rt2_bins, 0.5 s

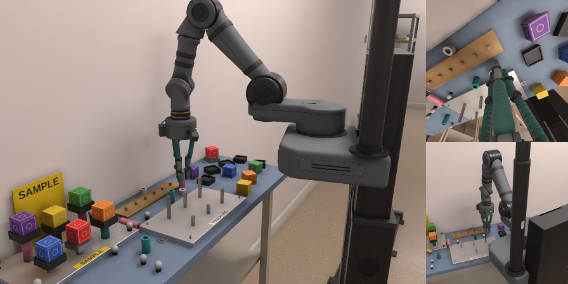R 489 -3 55, 0 1 -100, 1 -100 -1, 19. Base. Camera 46 1133 543, 27 -92 -29, -96 -28 0

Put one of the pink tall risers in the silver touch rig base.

0 121 166 185 127 128 123 255 128 128 128
